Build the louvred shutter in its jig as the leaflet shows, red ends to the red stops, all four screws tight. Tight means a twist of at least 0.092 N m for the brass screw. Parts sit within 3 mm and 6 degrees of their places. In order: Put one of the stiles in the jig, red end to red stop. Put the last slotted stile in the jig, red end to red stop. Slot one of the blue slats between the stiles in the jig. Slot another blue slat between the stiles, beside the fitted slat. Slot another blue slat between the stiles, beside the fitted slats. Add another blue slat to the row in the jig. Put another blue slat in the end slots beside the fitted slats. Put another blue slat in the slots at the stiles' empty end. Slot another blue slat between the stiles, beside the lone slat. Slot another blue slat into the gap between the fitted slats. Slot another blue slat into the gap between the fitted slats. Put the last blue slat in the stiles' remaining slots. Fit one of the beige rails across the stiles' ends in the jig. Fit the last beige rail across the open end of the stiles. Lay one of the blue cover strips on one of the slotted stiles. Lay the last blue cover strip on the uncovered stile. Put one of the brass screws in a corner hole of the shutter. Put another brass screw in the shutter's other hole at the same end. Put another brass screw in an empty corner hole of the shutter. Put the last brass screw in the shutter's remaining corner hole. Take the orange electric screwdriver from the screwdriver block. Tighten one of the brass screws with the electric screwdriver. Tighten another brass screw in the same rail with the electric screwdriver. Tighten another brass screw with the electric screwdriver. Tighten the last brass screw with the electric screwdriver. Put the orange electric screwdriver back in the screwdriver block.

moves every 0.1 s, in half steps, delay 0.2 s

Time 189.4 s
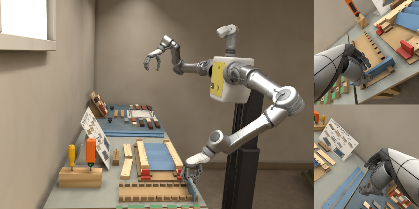C511 R493528752500600500406499467062t512512634i525590636m506589636r489590631e551527827 L548644543500600500599500513020t516468634i525431635m507431636r489457571e644542537

hold
hold
hold
Lt500497500i500503500m499504499
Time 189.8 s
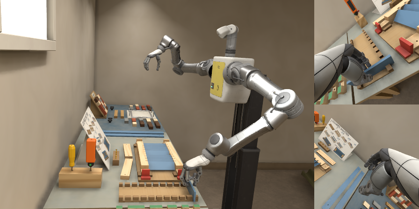C511 R493528752500600500406499467062t512512634i525590636m506589636r489590631e551527827 L548647543500600500599500513020t516468634i525431635m507431636r489457571e644545538

L501496502t501496500i500504500m499506499
Lt501496500i500505500m500505500
Lt501496500i500505500m500504500
Li500505500m500504500
L503496500t501497500i500505500m500505500
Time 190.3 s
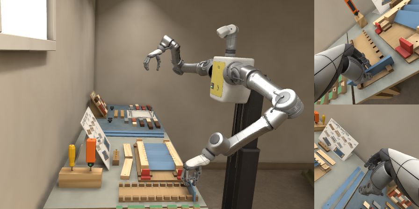C511 R493528752500600500406499467062t512512634i525590636m506589636r489590631e551527827 L548646543500600500599500513010t516463634i526437635m507437635r489457571e644545538

L503490500t501496500i500505500m500505500
L501482502t500499500i500501500m500500499
L503464500t501494498i499502499m500502498r500500499
L504448502t501489496i499504498m500504498r500500497e492444486
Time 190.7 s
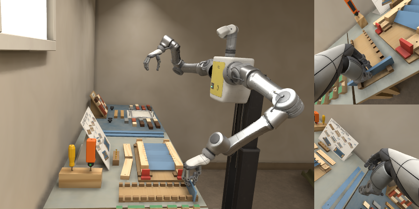C511 R493528752500600500406499467062t512512634i525590636m506589636r489590631e551527827 L548645543500600500599500513006t516462635i526441636m507441636r489457571e644544538

L500438513500504497500t501487495i499506497m499506497e481426482
L492436526499510496500t501489496r500500497
L483446543500516493500t501489496i498507497m499507497r500500497
L478460557499522488500t501489497i498507498m500506498r500500497
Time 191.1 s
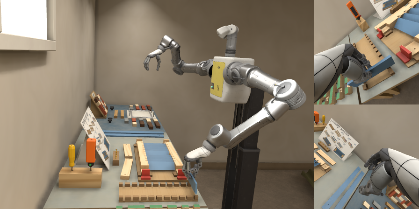C511 R493528752500600500406499467062t512512634i525590636m506589636r489590631e551527827 L548635544501600500599499511004t517460634i526440635m507440635r489457568e643535535

L474474571499528486500t501488497r500500497
L470482576498530484500t501488497r500499497
L467488581498532481500t501488496r500499497
L468490583498534481500t501488496
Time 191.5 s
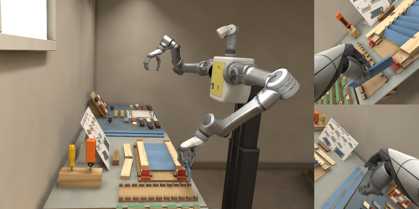C511 R493528752500600500406500467062t512512634i525590636m506589636r489590631e551527827 L543628558510599498599490492004t517460634i525440636m507441635r489456564e629523532

L468492586498534481500t501488496r500499498
L468496586497534482500t501488496
L468496586495534484500t501488496r500499499
L468494586493534485500t500488496r499498499
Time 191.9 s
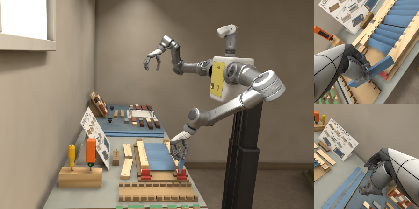C511 R493528752500600500406499467062t512512634i525590636m506589636r489590631e551527827 L537627572521598493594478472004t517460634i525440636m507441635r489455561e619527531

L469496587493534485500t500488496
L470500589491534485500t500488496
L471500590489534486500t500488496
L471498590489532486500t500488496
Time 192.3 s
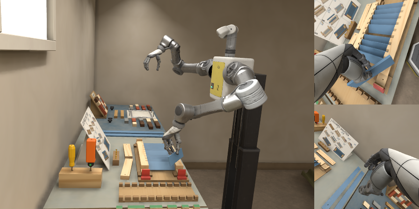C511 R493528752500600500406499467062t512512634i525590636m506589636r489590631e551527827 L530627592529594480579465450004t517460634i525440636m507441635r488453560e598539535

L471496590489532486500t500488496
L470498589490534487500t500488496
L469498584490534487500t500488496
L467498581487532487500t500488496
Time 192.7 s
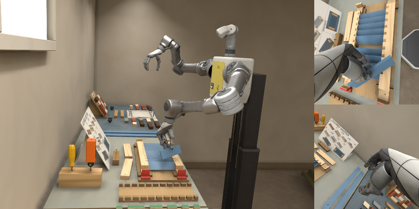C511 R493528752500600500406500467062t512512634i525590636m506589636r489590631e551527827 L523627609532588466561453436004t517460634i525440636m507441635r488453560e577549544

L468498583486532488500t500488496
L469498584487534490500t500488496
L472500585487534490500t500488496e406508588
L474500584487534490500t500488496
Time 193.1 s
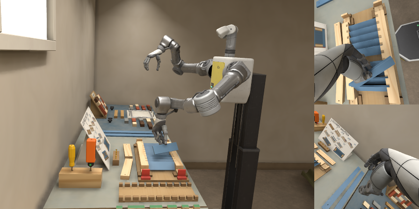C511 R493528752500600500406500467062t512512634i525590636m506589636r489590631e551527827 L516626625529582450541442429004t517460634i525440636m507441635r488453560e557553559

L474504581487532493500t500488496
L477510576487530493500t500488496
L482516559490526493500t500489496
L486520541494520495500t500489496
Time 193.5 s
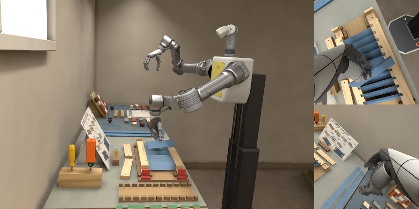C511 R493528752500600500406500467062t512512634i525590636m506589636r489590631e551526828 L510627641522574437520433429004t517460634i525440636m507441635r488453560e540555579

L493522520496514498500t500488496
L499520506497508500500t500488496i499506498
L503516498500504500500t500488496
L504512495500502500500t500488496
